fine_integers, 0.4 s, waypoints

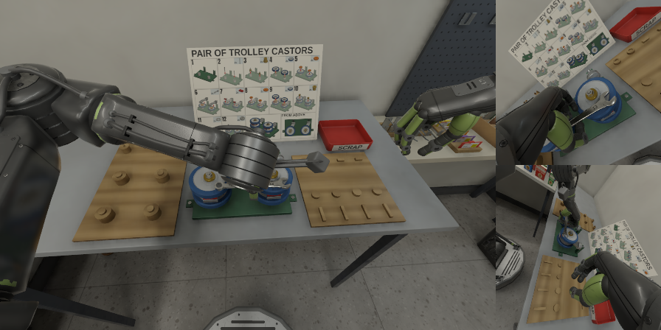R 395 -323 215, 0 0 -100, 34 94 0, 15, tips 15 32 124, 24 61 126, 6 62 126, -10 40 66, -22 39 60. L 390 -12 100, 0 0 -100, -100 -5 0, 12, tips 17 -28 107, 18 -66 107, 6 -43 75, -10 -40 66, -22 -39 59. Base. Head 0 48. Camera 101 -2 494, 67 0 -75, 0 -100 0
39481,-32311,21484,-5440,-30921,-45,1465,1496,3200,12429,2410,6119,12578,628,6210,12565,-976,4008,6606,-2164,3886,5952,38957,-1243,9994,-22750,21608,22,1213,1715,-2769,10659,1751,-6627,10744,613,-4337,7450,-1006,-4018,6613,-2161,-3921,5942,0,0,0,11,8391

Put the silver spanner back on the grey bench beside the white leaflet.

39464,-32317,21419,-5440,-30916,-40,1473,1494,3207,12429,2412,6116,12579,621,6262,12577,-984,4032,6539,-2145,3880,5950,38946,-1244,9922,-22747,21619,33,483,1715,-3269,10659,1745,-6039,10787,607,-4350,7494,-1016,-4099,6627,-2155,-3923,5958,4,-5,2,40,8372
